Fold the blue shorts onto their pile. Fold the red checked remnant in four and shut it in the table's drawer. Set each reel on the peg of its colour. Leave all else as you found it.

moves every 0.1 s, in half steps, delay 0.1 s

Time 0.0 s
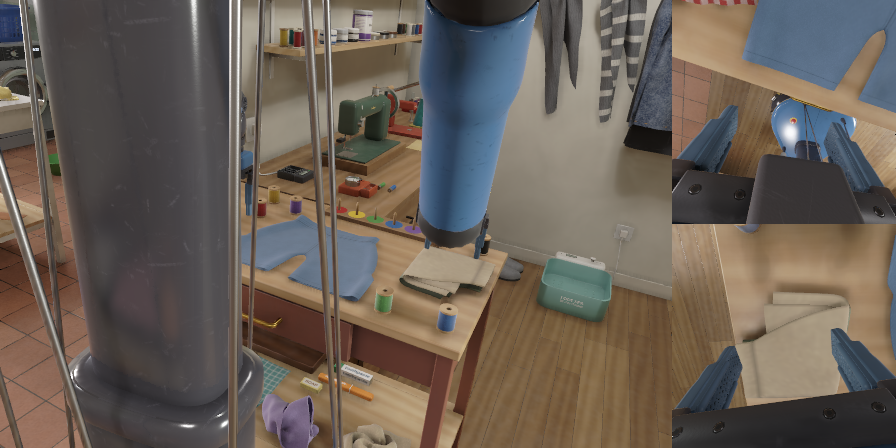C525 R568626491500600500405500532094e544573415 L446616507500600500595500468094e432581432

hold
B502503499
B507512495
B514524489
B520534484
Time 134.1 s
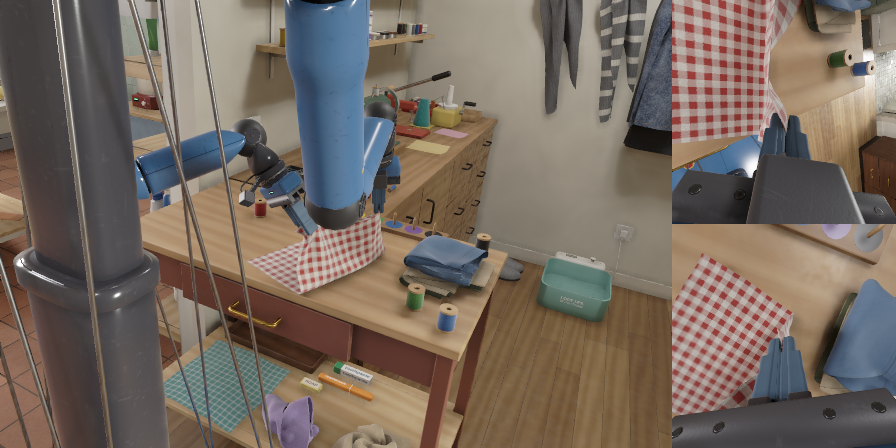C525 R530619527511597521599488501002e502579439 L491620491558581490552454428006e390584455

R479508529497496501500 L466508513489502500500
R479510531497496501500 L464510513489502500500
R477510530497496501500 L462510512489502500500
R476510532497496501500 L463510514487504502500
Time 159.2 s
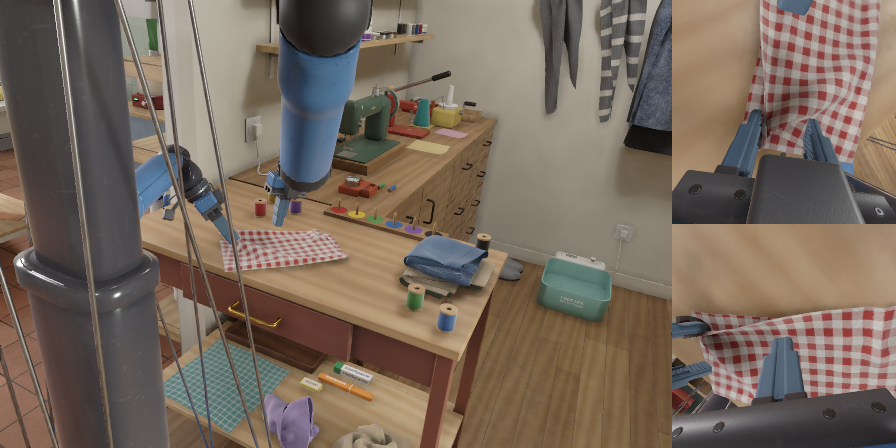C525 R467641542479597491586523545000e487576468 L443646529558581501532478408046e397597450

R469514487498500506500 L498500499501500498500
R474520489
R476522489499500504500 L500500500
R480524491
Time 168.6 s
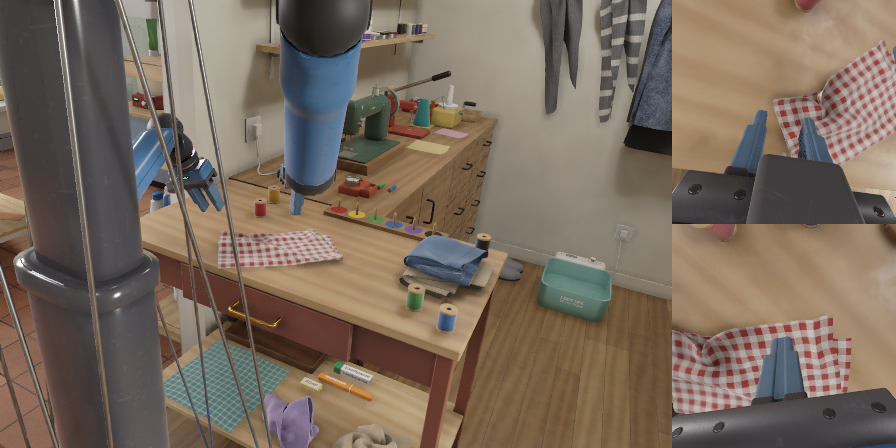C525 R481636554491599511592504540000e491576468 L429630540533590528592476470036e396596447

R522494514506504494500 L495500502488476509500
R519496513506502496500 L495502502490478509500
R517496512505502498500 L497500501491478507500
R514498507503502497500 L497500501491480507500
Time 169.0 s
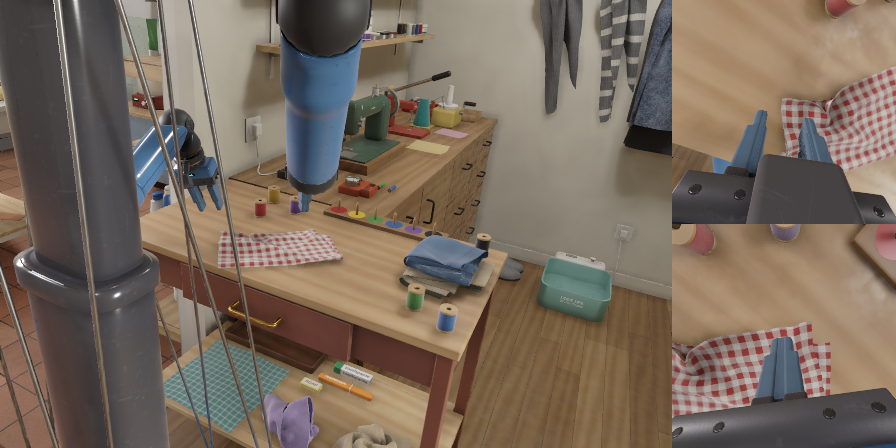C525 R486635557495599515592499539000e492576468 L428631540522594526597480489036e396597451

R509496505 L496500501491484507500
R505498504 L496500501494486506500
L498500499494486504500
L498500499497490503500
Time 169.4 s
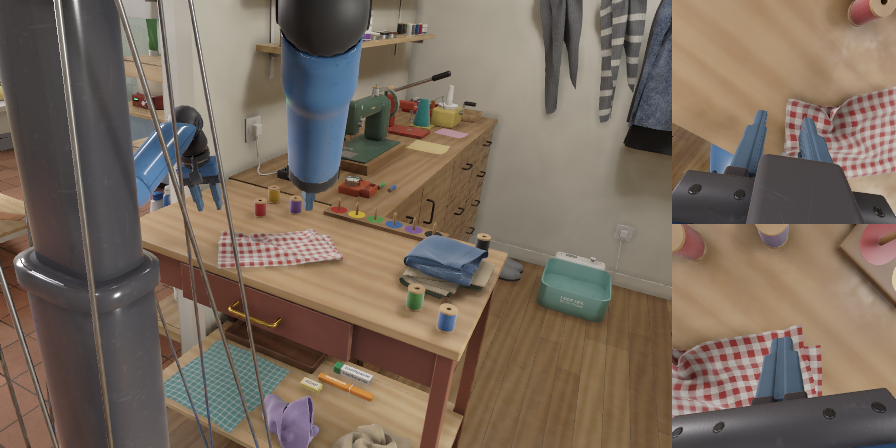C525 R487634558496599516592497538000e492576469 L427631540515596523599484502036e396597453

L498500499497492503500
L500500500
hold
hold
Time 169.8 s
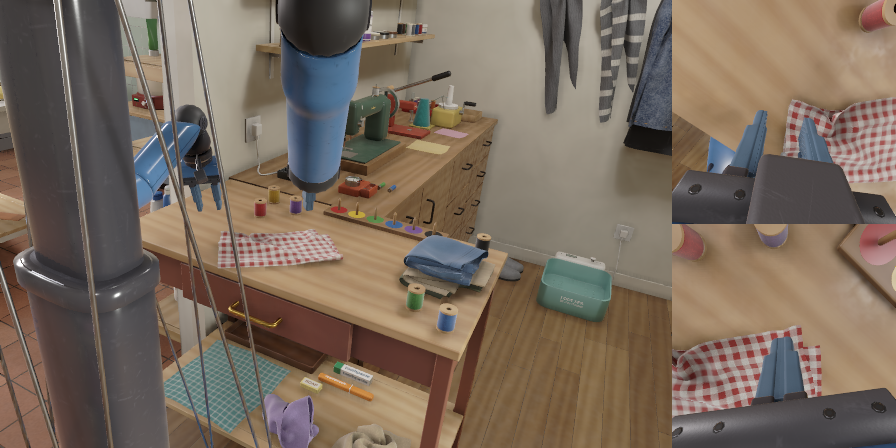C525 R488634558496599516592497538000e492576469 L427631540511597522599487508036e397597455

hold
hold
L499498497
hold
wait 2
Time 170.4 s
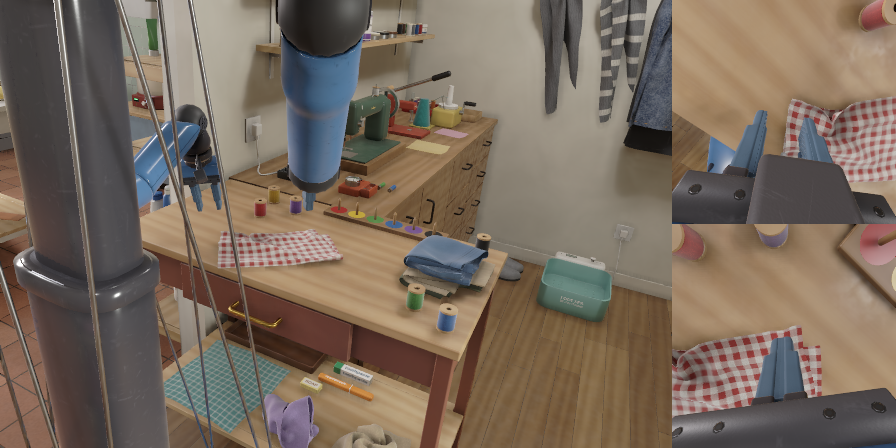C525 R487634558496599516592497538000e492576469 L427631540511597522599487508036e397597455

R500508500500500500536
R497516501
R497524501498500499500
R499530504
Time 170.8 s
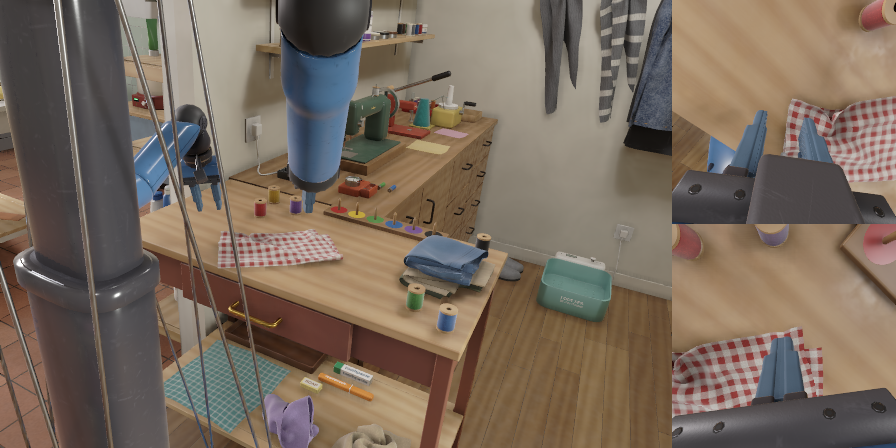C525 R487637558496599516592497538000e492576469 L427631540511597522599487508036e397597455

R499532504498500499500
R497532501496500499500
R497530501
R499526502
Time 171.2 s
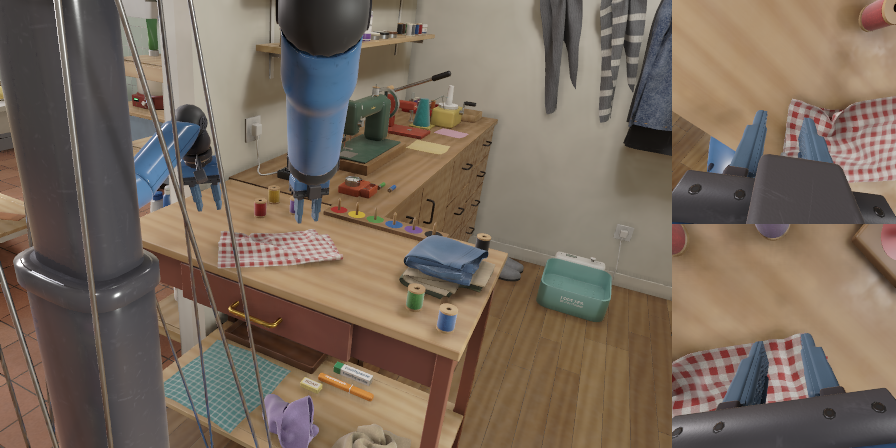C525 R487644559497599513592498538036e492573472 L427631540511597522599487508036e397597455

R500522500
R500518500
R500514500
R500512500
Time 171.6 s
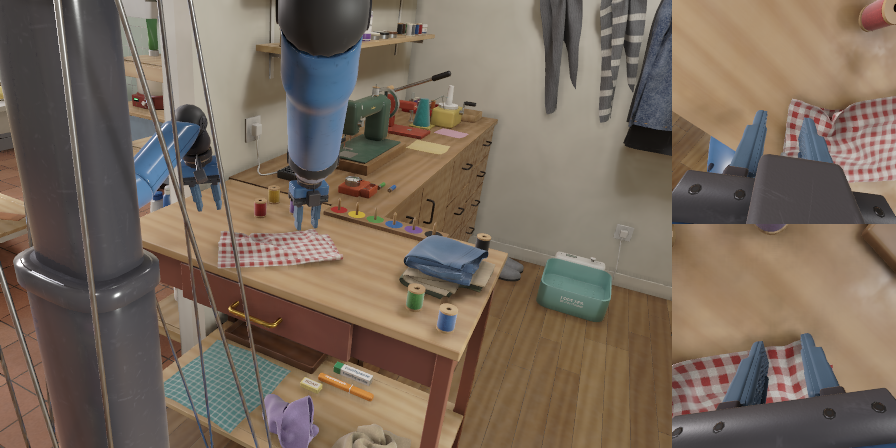C525 R487649559497599513592498538036e491571474 L427631540511597522599487508036e397597455

R500510500
R500508500
R500506500
hold
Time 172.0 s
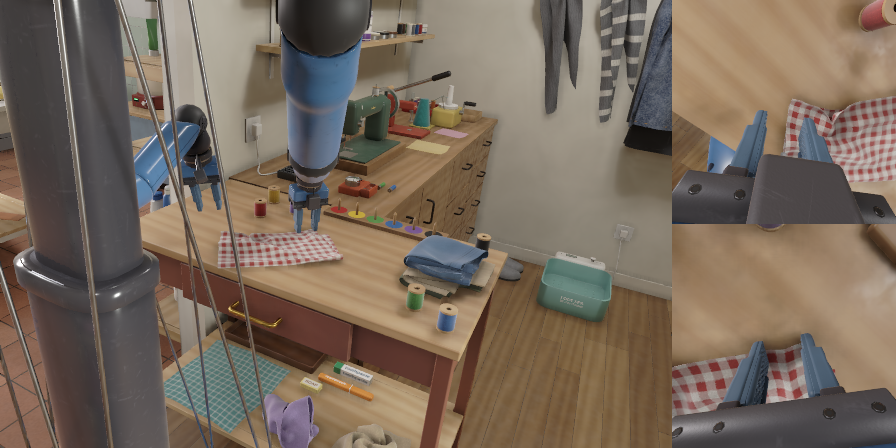C525 R487651559497599513592498538036e491570475 L427631540511597522599487508036e397597455

hold
L500500500
hold
hold
R501504498500500500497
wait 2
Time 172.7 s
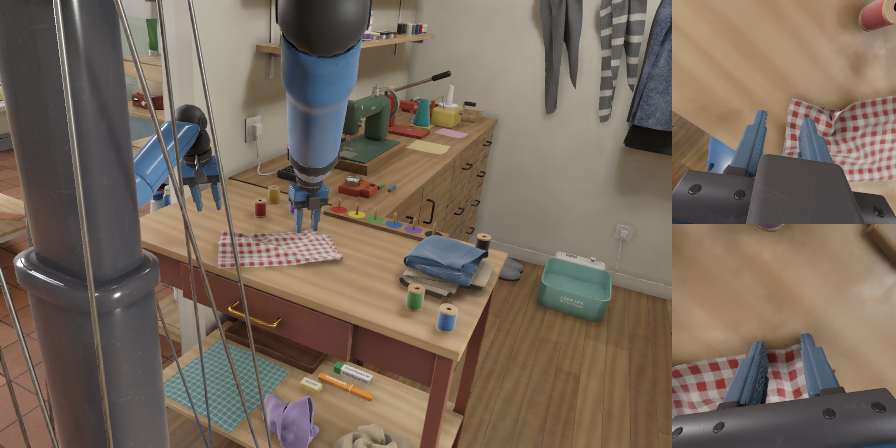C525 R487651559497599513592498538033e491570475 L427631540511597522599487508036e397597455

R500504500501500498497
hold
R501504498500500500497
hold
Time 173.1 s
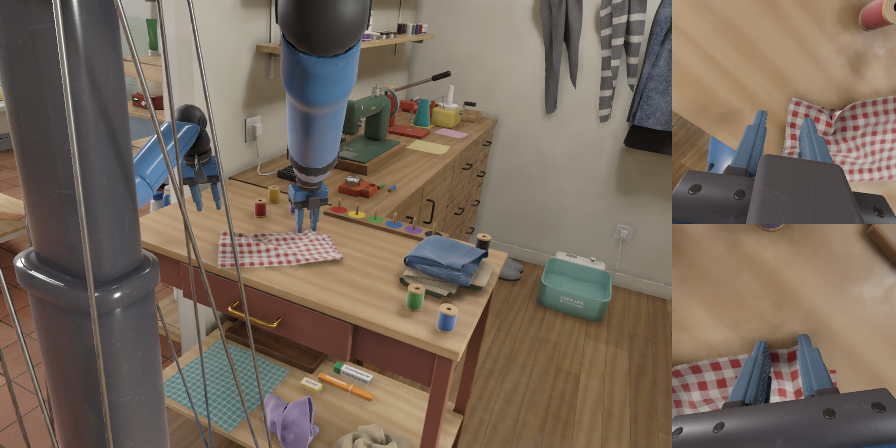C525 R487651559497599513592498538027e491570475 L427631540511597522599487508036e397597455

R503504499500500500497
hold
R501504498501500498497
hold
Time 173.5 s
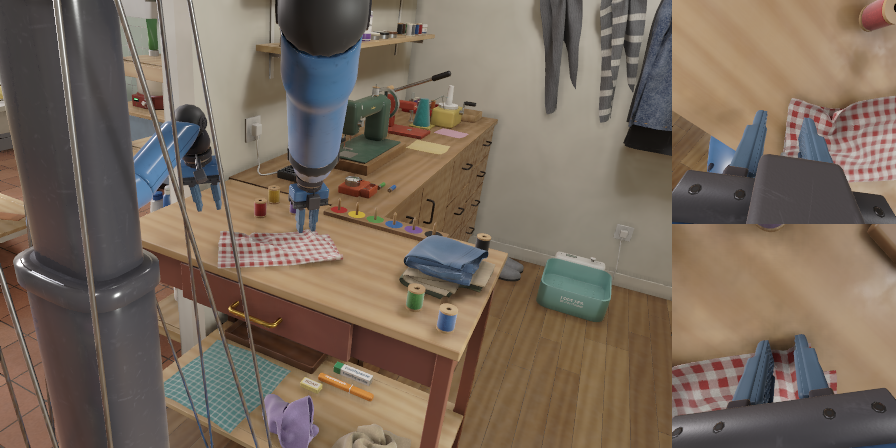C525 R487651559497599513592498538022e492570475 L427631540511597522599487508036e397597455

R500504500500500500497
hold
R503504499500500500497
hold
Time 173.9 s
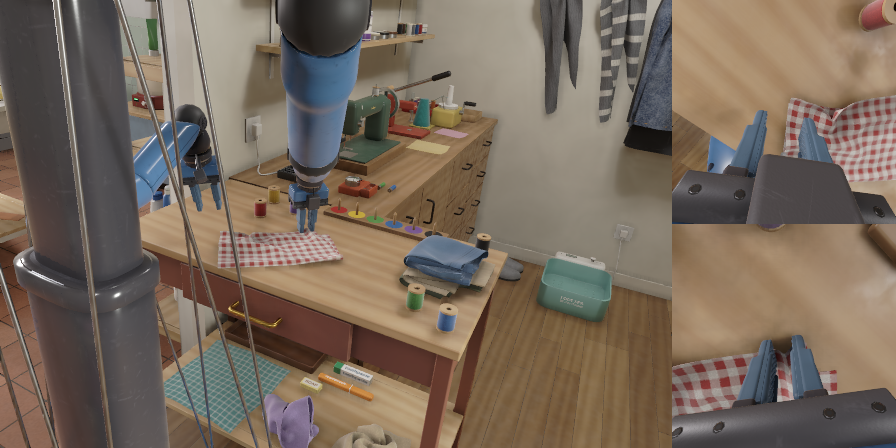C525 R487651559497599513592498538016e491570475 L427631540511597522599487508036e397597455

R501502498501500498497
hold
R500504500500500500497
hold
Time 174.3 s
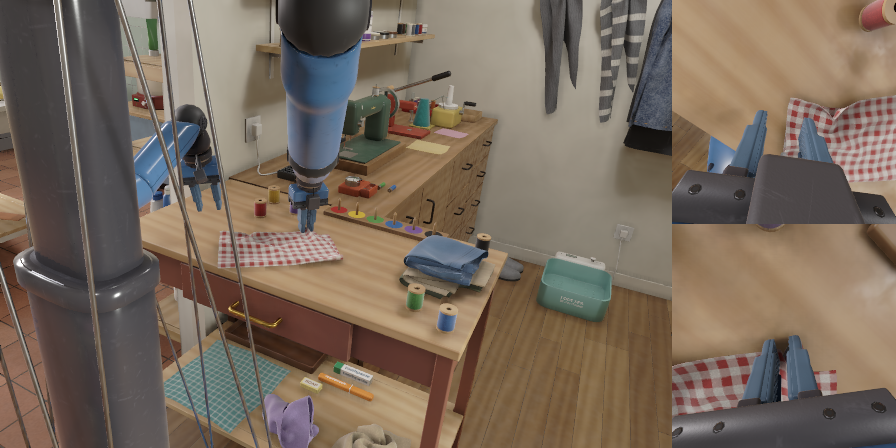C525 R487651559497599514592498538010e491570475 L427631540511597522599487508036e397597455

R501502498500500500497
hold
R500504500500500500497
hold
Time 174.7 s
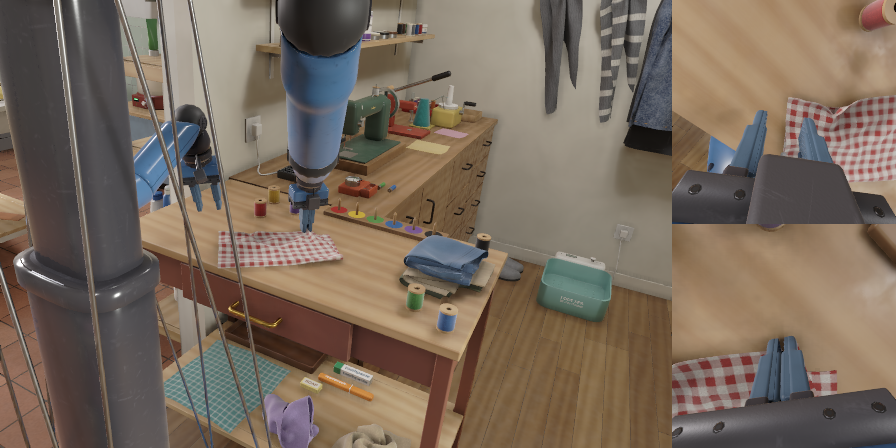C525 R487651559497599514592498538002e491570475 L427631540511597522599487508036e397597455

hold
hold
hold
R501502498500500500507
hold
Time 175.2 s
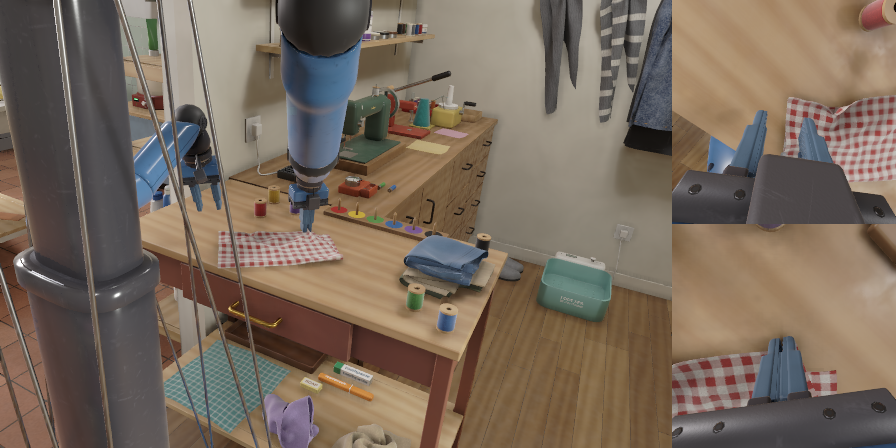C525 R487651559497599514592498538002e491570475 L427631540511597522599487508036e397597455

hold
hold
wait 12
R501496498498500499504
R501488498
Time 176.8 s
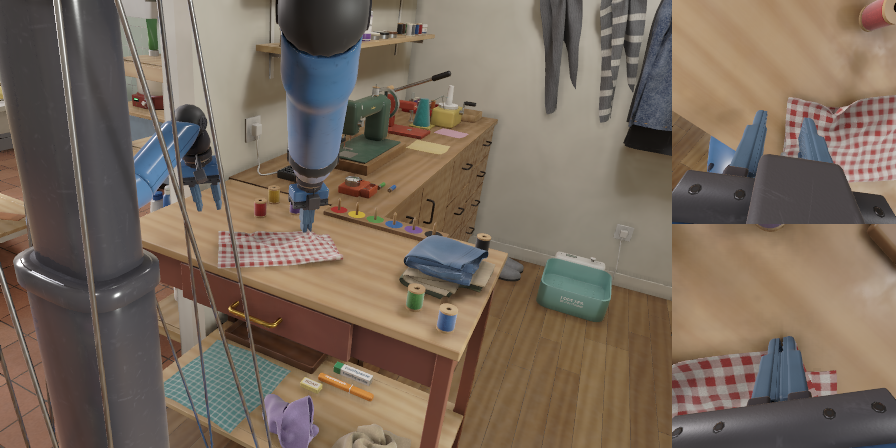C525 R487651559497599514592498538002e491570474 L427631540511597522599487508036e397597455

R501480498
R503480497
R504484495500504500500
R506488494499506502500
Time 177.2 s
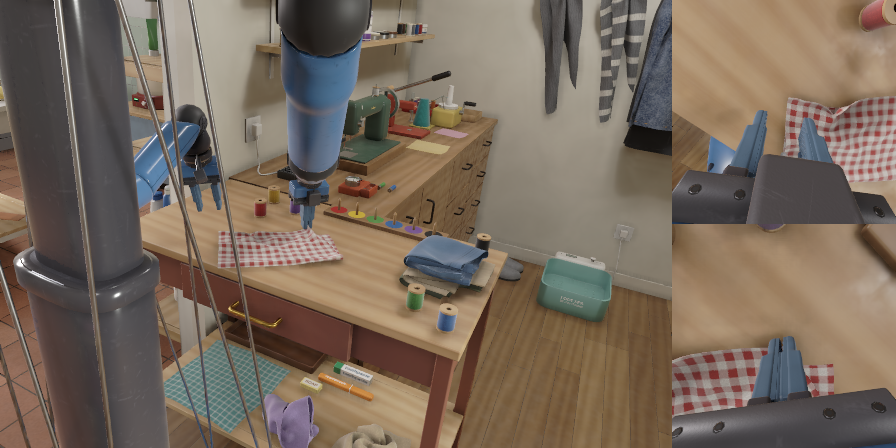C525 R487648559497599513592498538002e492572473 L427631540511597522599487508036e397597455

R510492491499510502500
R511494487499512502500
R511496487499510502500
R508498488499508502500
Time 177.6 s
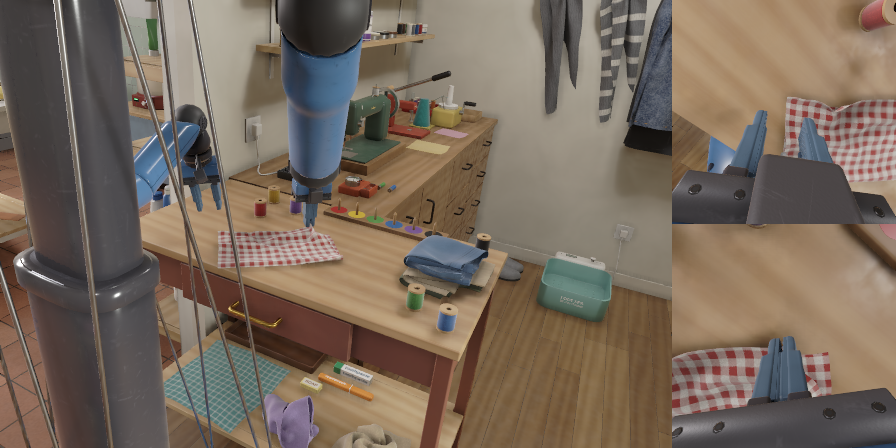C525 R489646557497599513595499532002e492574470 L427631540511597522599487508036e397597455

R508500488
R508504488
R507508492
R504510495
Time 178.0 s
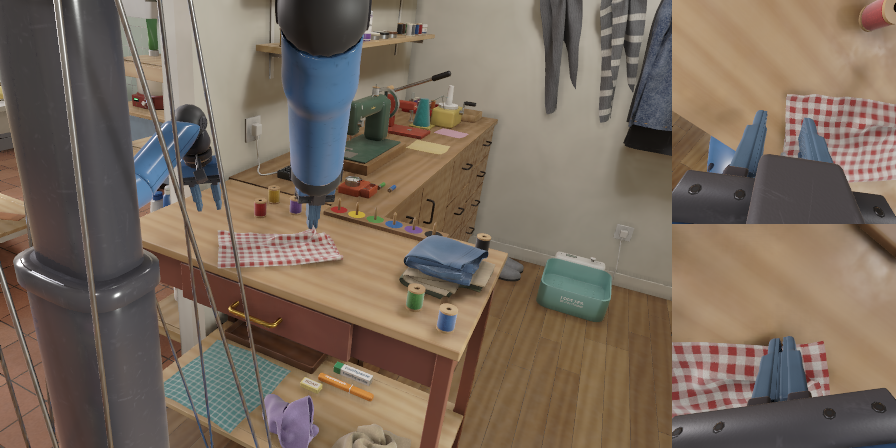C525 R491646554497599513596500528002e493577467 L427631540511597522599487508036e397597455

R503512497
R501514498
R501512498
R500508500
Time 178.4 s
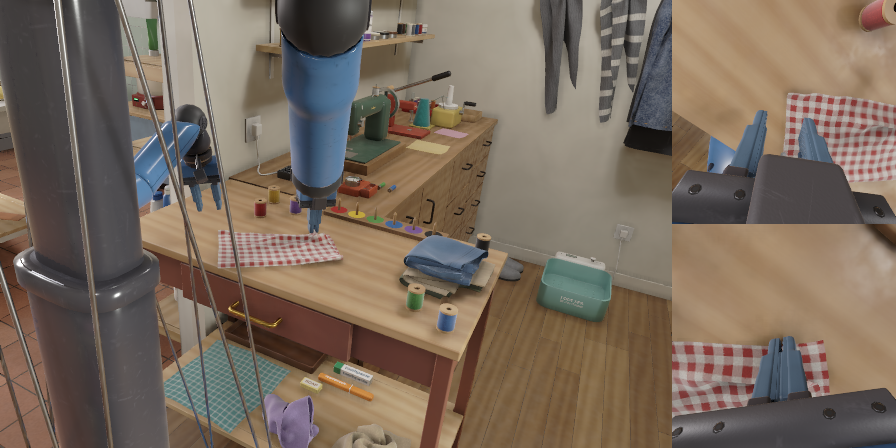C525 R492649553497599513596500528002e494577467 L427631540511597522599487508036e397597455

hold
hold
hold
R500500500 L500500500
R500502500e502492501 Le499492497
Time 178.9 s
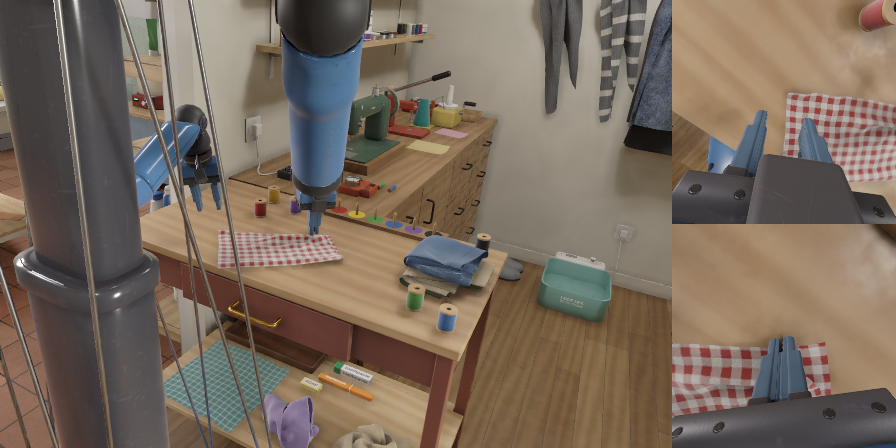C525 R492650553497599513596500528002e494577467 L427631540511597522599487508036e397597455

Re501480503 L500502500e498482495
Re500468506 Le496472492
Re501460509 Le497466490
Re500454511 Le497464490
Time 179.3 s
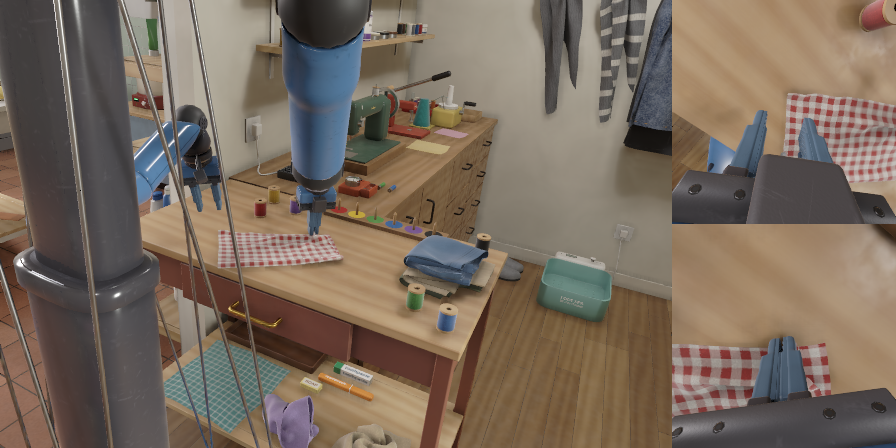C525 R492650553497599513596500528002e494573468 L427631540511597522599487508036e396594454

Re502452513 Le496462492
R500498500502500501500e500450517 Le498464493
Re500452517 L500498500e498466495
Re500456517 Le499474496
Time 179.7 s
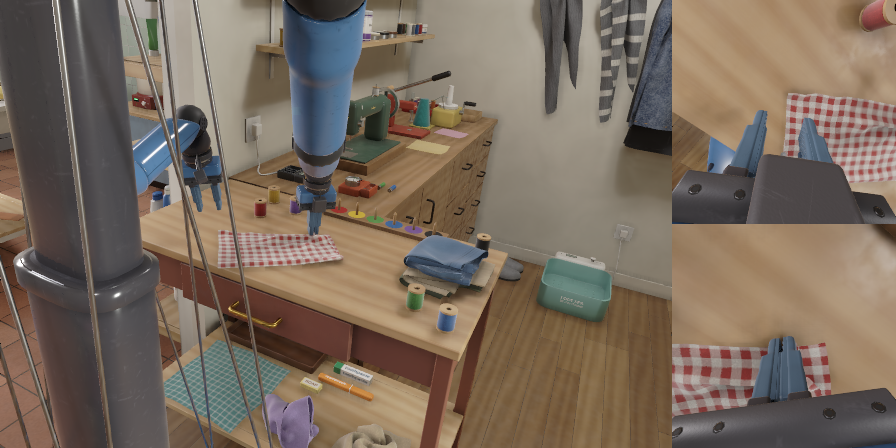C525 R492650553496599513596500528002e494562471 L427631540511597522599487508036e396586452

Re501468515
R500498500 L499498497
hold
L500498500
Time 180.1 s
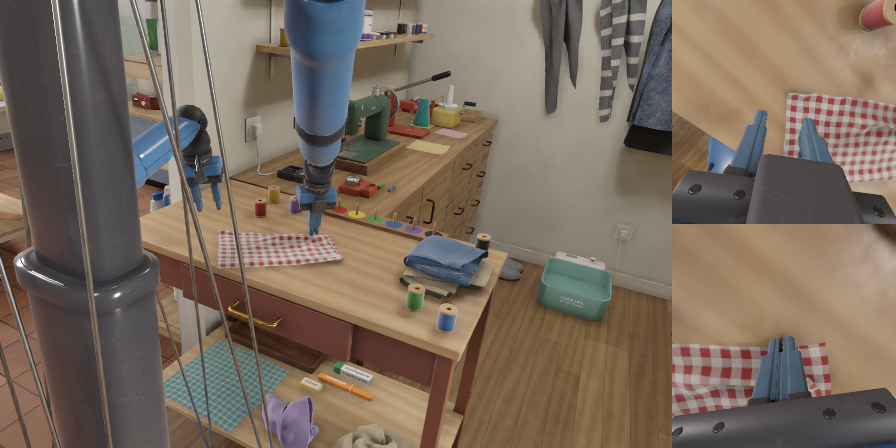C525 R492650553496599513596500528002e494555474 L427631540511597522599487508036e396582452

hold
hold
L502500501
L508510507497500503500
L517520512494500506500
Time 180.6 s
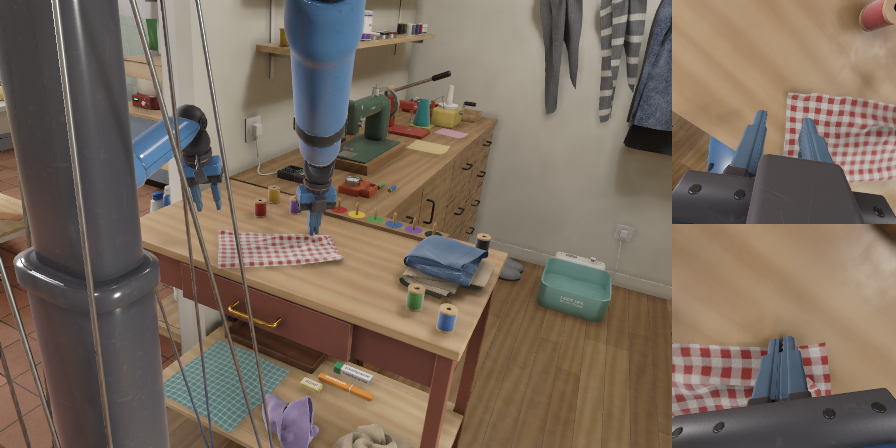C525 R492650553496599513596500528002e494555474 L427631540511597522599487508036e396582452

L524530517488498509500
L528536523488498511500
L530540523488498511500
L529540521488498509500
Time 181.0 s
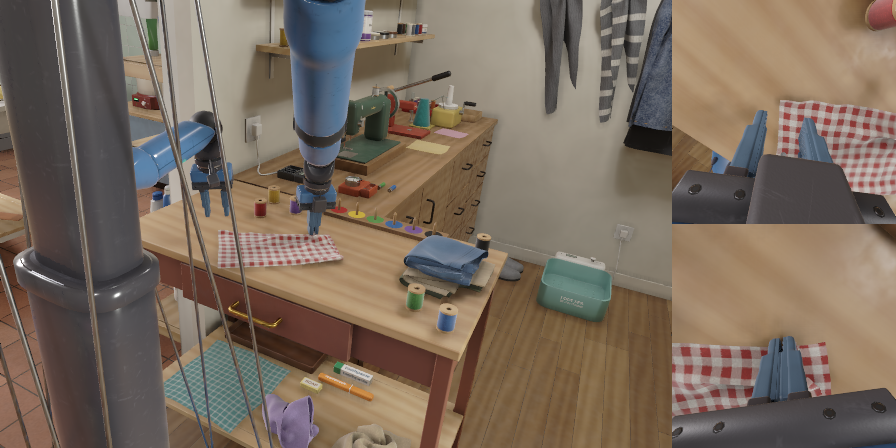C525 R492650553496599513596500528002e494555474 L433638545504599514599495510036e400582464

L520536516491500507500
L513532511494500504500
L507526505
L502520501
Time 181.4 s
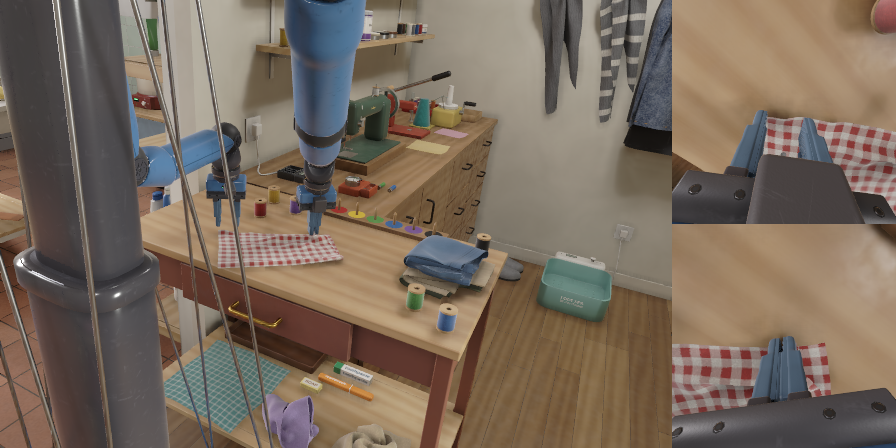C525 R492650553496599513596500528002e494555474 L437646548499600508599500511036e403581471

L501516498500500500500
L500514500
L500512500
L500508500
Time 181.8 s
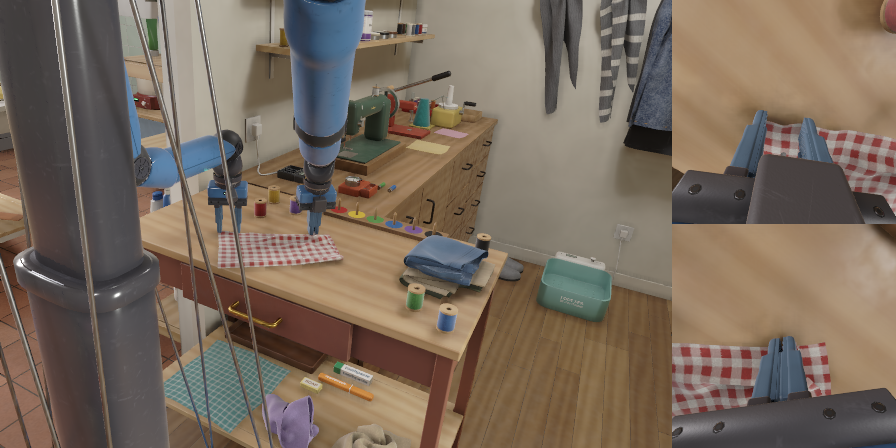C525 R492650553496599513596500528002e494555474 L437650548499600507599500511036e404581472

L500504500
L500502500
hold
hold
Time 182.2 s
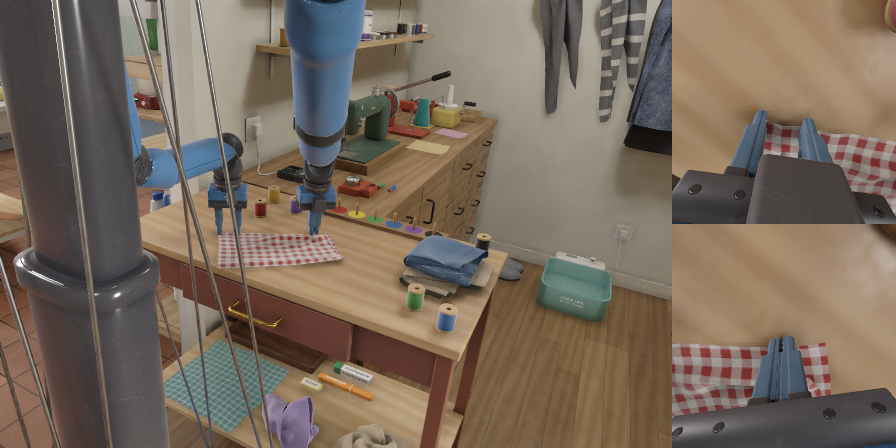C525 R492650553496599513596500528002e494555474 L437651548499600507599500511036e404581472

L500502500500500500497
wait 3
L498502499500500500497
hold
L500502500500500500497
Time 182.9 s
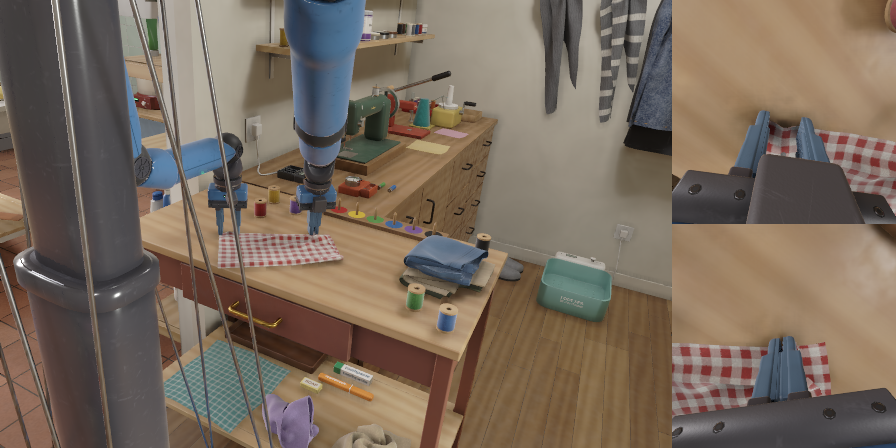C525 R492650553496599513596500528002e494555474 L437651548499600507599500511031e404581472

hold
L500502500500500500497
hold
L498502499500500500497
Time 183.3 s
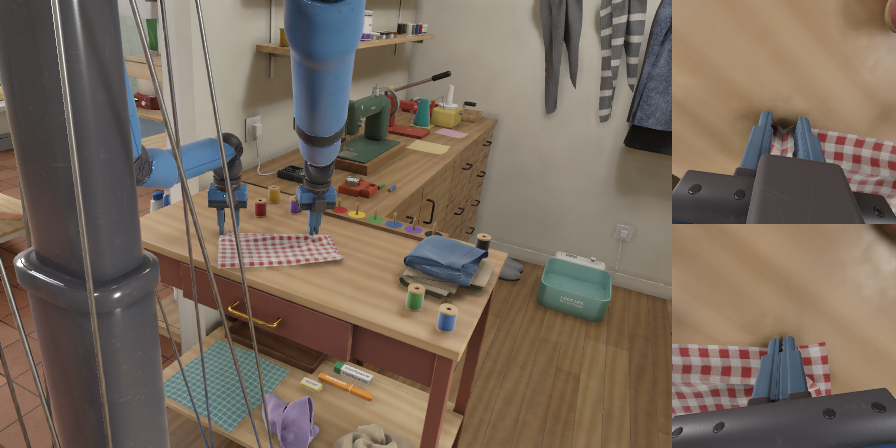C525 R492650553496599513596500528002e494555474 L437651548499600507599500511026e404581472

hold
L500502500500500500497
hold
L499502497500500500497
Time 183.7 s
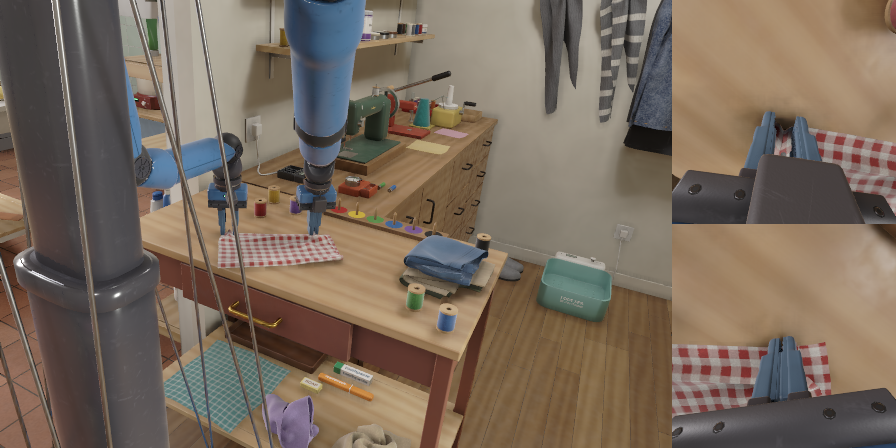C525 R492650553496599513596500528002e494555474 L437651548499600507599500511020e404581472

hold
L498502499499500502497
hold
L498502499500500500497
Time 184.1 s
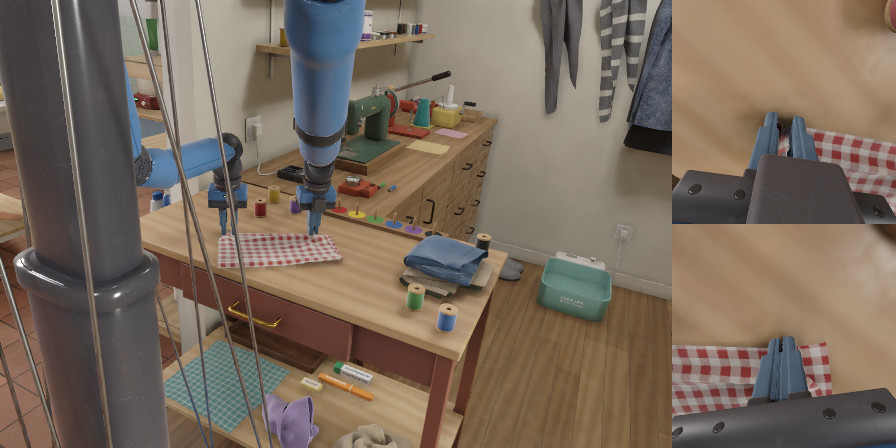C525 R491650553496599513596500528002e494555474 L437651548499600507599500511016e404581472

hold
L498502499500500500497
hold
L496502499499500502497
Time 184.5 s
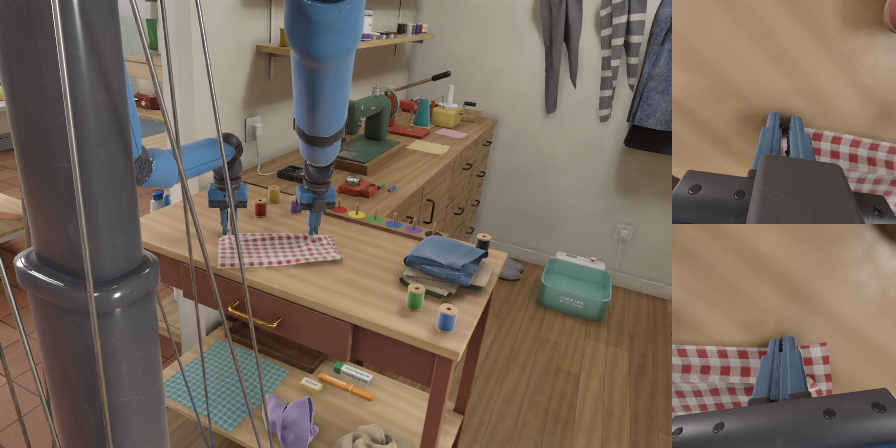C525 R491650553496599513596500528002e494555474 L437651548500600507599499511011e404581472

hold
L496502499499500502497
hold
hold
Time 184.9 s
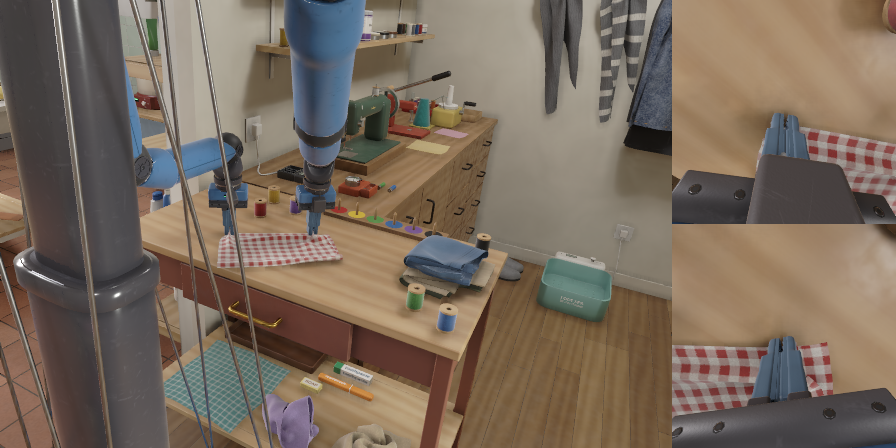C525 R491650553495599513596501528002e494555474 L438651548500600507599499511002e404581472

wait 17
R506496500 L497496497499500502497
R506492500 L498490495
R504488499 L500484494
R504482499 L501478492501500503504
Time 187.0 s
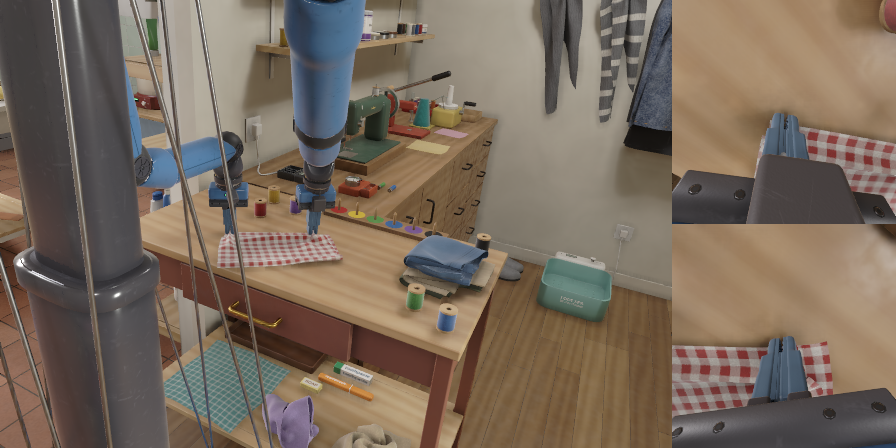C525 R491649553495599513596501528002e494556473 L438650548500600507599499511002e404581472

R504476499 L501472490
R503470497 L500466487501498503500
R503462497 L501460485501496503500
R503458492 L500456483502494501500
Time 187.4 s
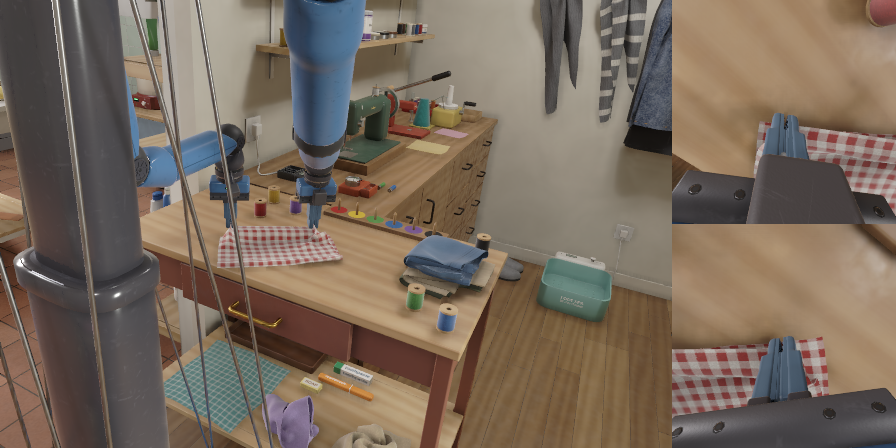C525 R491644553496599514596500528002e494560470 L439644546499600508599500512002e403581470

R504454489 L501452479
R506452483500502500500 L504452472502496501500
R507448475 L506450466502496501500
R508448467500502500500 L505448462503496499500
